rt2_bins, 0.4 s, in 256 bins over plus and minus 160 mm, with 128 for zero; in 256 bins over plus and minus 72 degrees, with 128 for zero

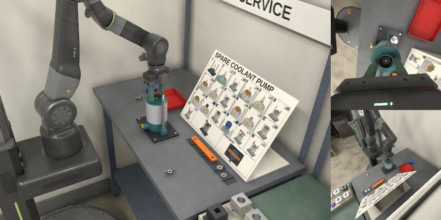R 463 2 166, 0 0 -100, 94 34 -1, 47. Base. Camera -43 -1059 873, 38 74 -55, 89 -46 0

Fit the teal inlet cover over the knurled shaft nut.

0 127 128 127 128 128 128 116 128 128 128
